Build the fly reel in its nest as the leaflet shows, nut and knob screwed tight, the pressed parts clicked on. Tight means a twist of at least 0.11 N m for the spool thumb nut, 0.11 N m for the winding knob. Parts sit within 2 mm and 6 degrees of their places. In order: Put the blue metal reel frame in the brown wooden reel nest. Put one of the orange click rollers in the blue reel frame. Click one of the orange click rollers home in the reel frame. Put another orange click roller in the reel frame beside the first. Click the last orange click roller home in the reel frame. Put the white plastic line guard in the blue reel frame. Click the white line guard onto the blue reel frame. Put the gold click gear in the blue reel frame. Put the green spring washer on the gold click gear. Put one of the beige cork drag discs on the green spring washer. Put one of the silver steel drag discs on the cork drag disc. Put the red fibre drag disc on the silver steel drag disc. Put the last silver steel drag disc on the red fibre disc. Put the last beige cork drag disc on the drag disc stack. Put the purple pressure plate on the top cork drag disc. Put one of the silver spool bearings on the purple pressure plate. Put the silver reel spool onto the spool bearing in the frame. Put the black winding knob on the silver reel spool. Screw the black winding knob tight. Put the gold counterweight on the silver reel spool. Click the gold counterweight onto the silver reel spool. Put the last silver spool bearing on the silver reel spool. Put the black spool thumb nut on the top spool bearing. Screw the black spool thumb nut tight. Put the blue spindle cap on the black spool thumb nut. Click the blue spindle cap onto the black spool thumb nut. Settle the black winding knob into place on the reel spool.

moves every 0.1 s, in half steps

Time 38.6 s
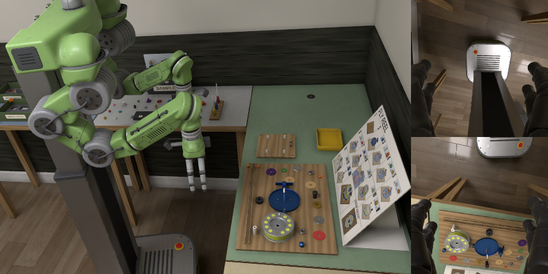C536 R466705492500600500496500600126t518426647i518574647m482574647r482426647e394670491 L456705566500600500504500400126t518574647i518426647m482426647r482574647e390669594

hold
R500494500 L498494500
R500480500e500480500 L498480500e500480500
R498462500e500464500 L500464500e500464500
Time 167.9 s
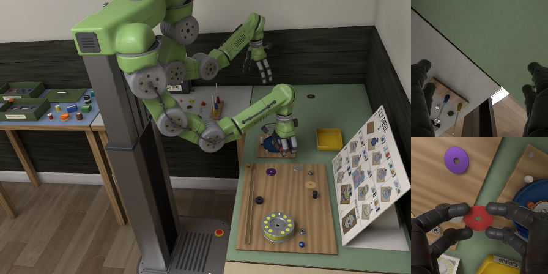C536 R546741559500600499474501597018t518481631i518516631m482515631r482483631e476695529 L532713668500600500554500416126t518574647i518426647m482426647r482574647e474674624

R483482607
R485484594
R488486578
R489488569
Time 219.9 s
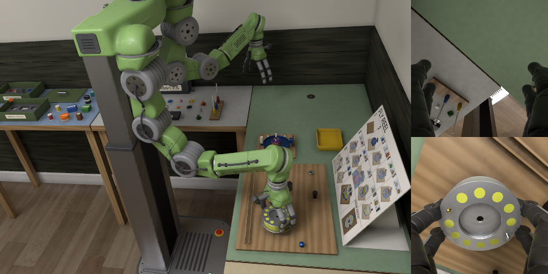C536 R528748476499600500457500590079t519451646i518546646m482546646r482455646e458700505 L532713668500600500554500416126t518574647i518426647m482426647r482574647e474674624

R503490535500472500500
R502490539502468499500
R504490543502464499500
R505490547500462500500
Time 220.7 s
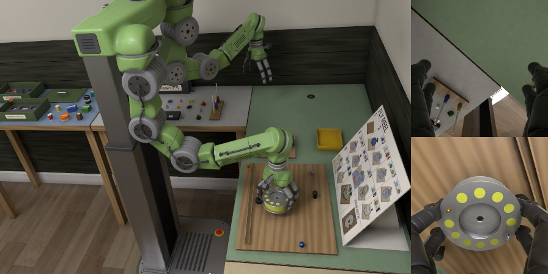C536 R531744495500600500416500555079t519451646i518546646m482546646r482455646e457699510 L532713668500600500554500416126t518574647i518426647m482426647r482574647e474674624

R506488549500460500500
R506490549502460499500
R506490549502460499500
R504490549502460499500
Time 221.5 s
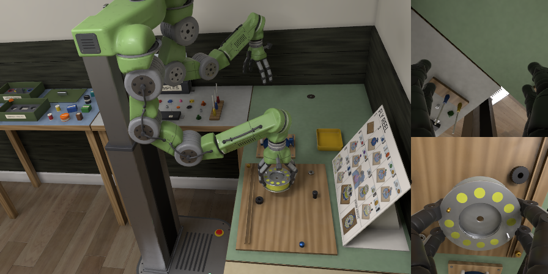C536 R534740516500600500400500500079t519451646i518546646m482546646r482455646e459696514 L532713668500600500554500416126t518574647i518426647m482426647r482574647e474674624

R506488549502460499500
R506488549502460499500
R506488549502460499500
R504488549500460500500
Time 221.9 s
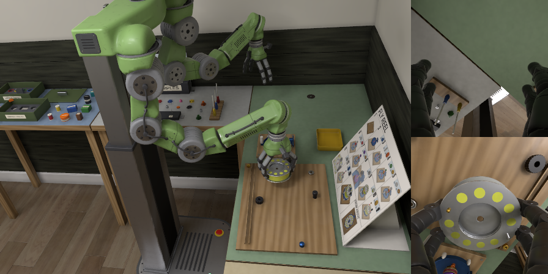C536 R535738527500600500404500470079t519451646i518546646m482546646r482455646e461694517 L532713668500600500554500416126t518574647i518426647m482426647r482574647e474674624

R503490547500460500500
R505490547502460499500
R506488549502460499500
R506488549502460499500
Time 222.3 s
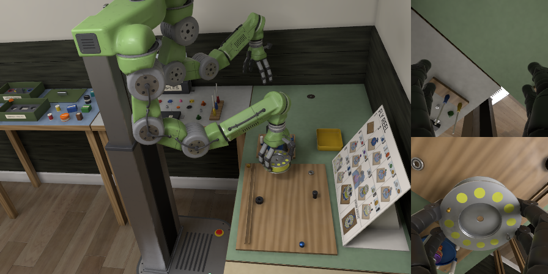C536 R537736537499600500417500444079t519451646i518546646m482546646r482455646e464692520 L532713668500600500554500416126t518574647i518426647m482426647r482574647e474674624

R503488547500460500500
R505486547501460497500
R504488549501460497500
R503490547502460499500
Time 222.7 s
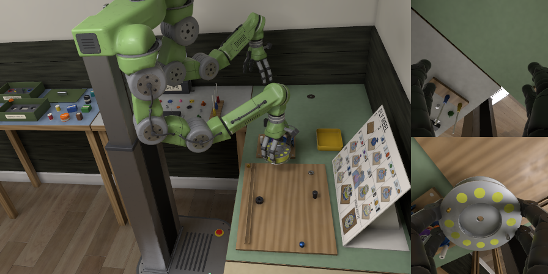C536 R538734548500600500437500422079t519451646i518546646m482546646r482455646e466689524 L533713668500600500554500416126t518574647i518426647m482426647r482574647e474674624

R505488547500460500500
R505488547500460500500
R506488549502460499500
R504488549502460499500i501460492m501460492r501538492
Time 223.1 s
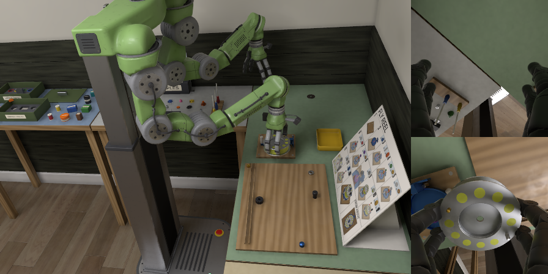C536 R539732558499600500463500407079t519451646i518546646m482546646r482455646e470686529 L533713668500600500554500416126t518574647i518426647m482426647r482574647e474674624

R504488549502460499500i501460492m501460492r501538492
R505486547502462499500i501460492m501460492r501538492
R505488547502462499500i501460492m501460492r501538492
R503488547502460499500i501460492m501460492r501538492
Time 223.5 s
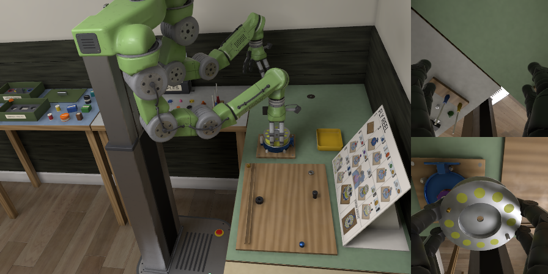C536 R541730568499600500491500400079t519451646i518546646m482546646r482455646e474683534 L532713668500600500554500416126t518574647i518426647m482426647r482574647e474674624

R503488547499460498500i501460492m501460492r501538492
R505488547499460498500i501460492m501460492r501538492
R503490547502462499500i501460492m501460492r501538492
R504494545502464499500i501460492m501460492r501538492
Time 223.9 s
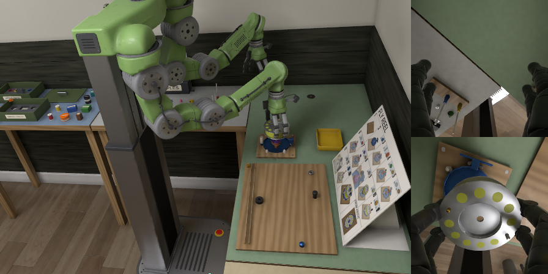C536 R542728579499600500520500402079t519451646i518546646m482546646r482455646e477679539 L532713668500600500554500416126t518574647i518426647m482426647r482574647e474674624

R502506533502472499500i501460492m501460492r501538492
R501516521502482499500i502460492m502460492r502538492
R497514509502490499500i502460492m502460492r502538492
Ri502460492m502460492r502538492
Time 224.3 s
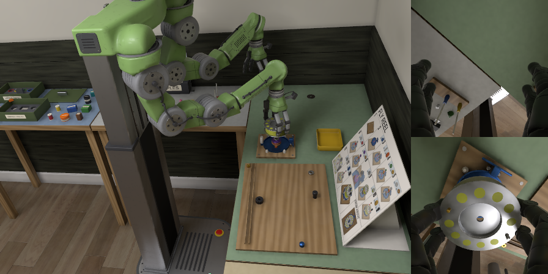C536 R543731584499600500534500406079t519451646i518546646m482546646r482455646e479678542 L533713668500600500554500416126t518574647i518426647m482426647r482574647e473674624

Ri502460492m502460492r502538492
Ri502460492m502460492r502538492
Ri502460492m502460492r502538492
R497504499496500501500i502460492m502460492r502538492
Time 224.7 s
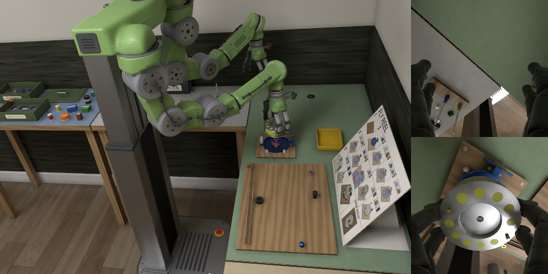C536 R543731584500600500535501406079t519451646i518546646m482546646r482455646e479678542 L532713668500600500554500416126t518574647i518426647m482426647r482574647e474674624

R495512497494500502500i502460492m502460492r502538492
R495516497i502460492m502460492r502538492
R497516499i502460492m502460492r502538492
R497516499i502460492m502460492r502538492
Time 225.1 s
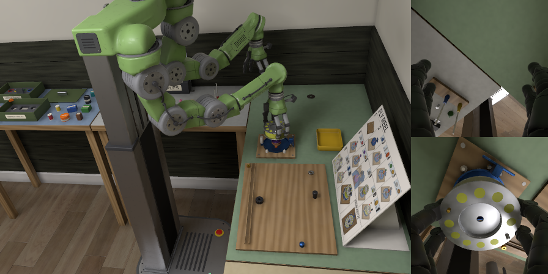C536 R542735584498600498535498406079t519451646i518546646m482546646r482455646e479679543 L533713668500600500554500416126t518574647i518426647m482426647r482574647e474674624

R497516499i502460492m502460492r502538492
R497522499i502460492m502460492r502538492
R497530499i502460492m502460492r502538492
R497536499i502460492m502460492r502538492
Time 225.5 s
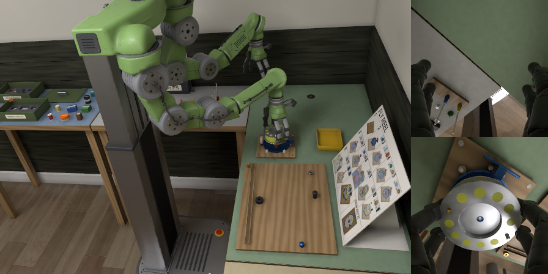C536 R542741584499600498535498406079t519451646i518546646m482546646r482455646e479681543 L532713668500600500554500416126t518574647i518426647m482426647r482574647e474674624

R497538499i502460492m502460492r502538492
R497532497t499525498i502460492m502460492r502538492
R499520498i502460492m502460492r502538492
R499508498i502460492m502460492r502538492
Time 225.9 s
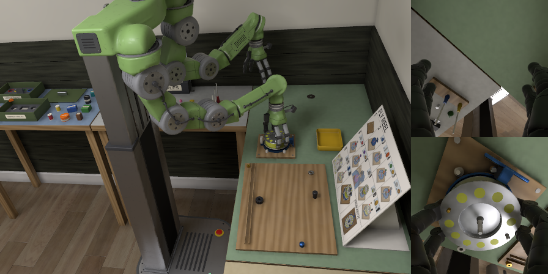C536 R542747584498600498535498406079t519451646i518546646m482546646r482455646e479683543 L533713668500600500554500416126t518574647i518426647m482426647r482574647e474674624

Ri502460492m502460492r502538492
Ri502460492m502460492r502538492
Ri502460492m502460492r502538492
R497498499t499519499i502469495m502470495r502529495
Rt500506500i501489500m501489500r501510500
Rt500499500i500500501m500500501r500500501
Rt500499500i500501500m500501500r500499500
Rt500499500i500501500m500501500r500499500
Rt500499500i500501500m500501500r500499500
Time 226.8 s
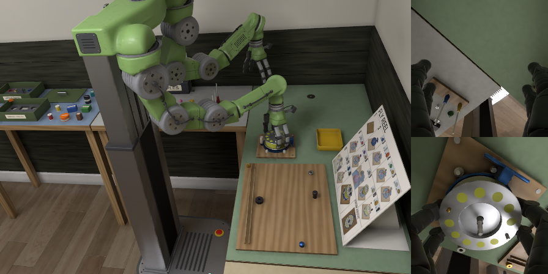C536 R542747584499600498535499406086t519448646i518550646m482549647r482453646e479683543 L532713668500600500554500416126t518574647i518426647m482426647r482574647e474674624

Rt500496500i500505500m500505500r500493500
Rt500490501i500512500m500512500r500485500
Rt500489501i500512500m500512500
Rt500496501i500507500m500507500r500493500
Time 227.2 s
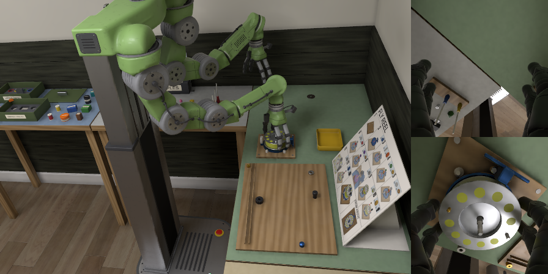C536 R542747584499600498535499406108t519437647i518561647m482561647r482439647e479683543 L532713668500600500554500416126t518574647i518426647m482426647r482574647e474674624

Rt500501500i500501500
hold
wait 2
R497478497
R498452494
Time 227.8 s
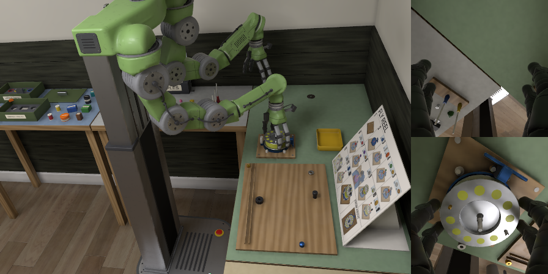C536 R542746584499600498535499406106t519439647i518561647m482561647r482439647e479683542 L533713668500600500554500416126t518574647i518426647m482426647r482574647e474674624

R502424487500506500500
R503414476498514501500t500503500i500497500m500498500r500503500
R509432457500526500500t500509500i500492500m500492500r500508500
R512464441500536500500t500512500i500488500m500489500r500512500
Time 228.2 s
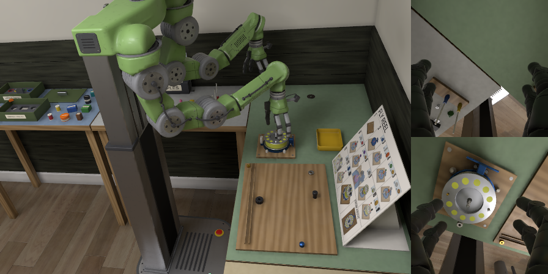C536 R544730578499600499522499402094t519445647i518556647m482556647r482444647e479679540 L532713668500600500554500416126t518574647i518426647m482426647r482574647e474674624

R516492434500540500500i500488500m500489500r500512500
R518504433498540501500t500505500i500488497m500489499r500512498
R516512434498540501500t500503500i500488492m500489494r500512492
R516510434500540500500t500504500i500487486m500488489r500513487
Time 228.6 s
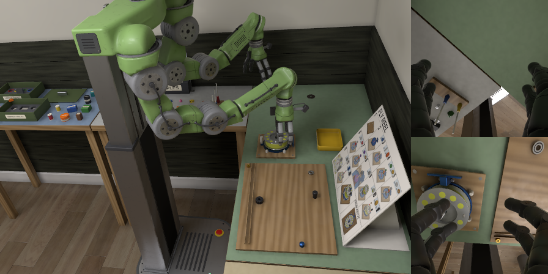C536 R547730566499600499496499400073t519453647i518541643m482544645r482458644e479680534 L533713668500600500554500416126t518574647i518426647m482426647r482574647e474674624

R514512434500540500500t500507496i500488488m500487486r500512487
R514510434500540500500t500508492i500489492m500489490r500510492
R514512434499540498500t500509489i500490497m500490494r500510496
R516510434499540498500t500511488i500494499m500491498r500508499
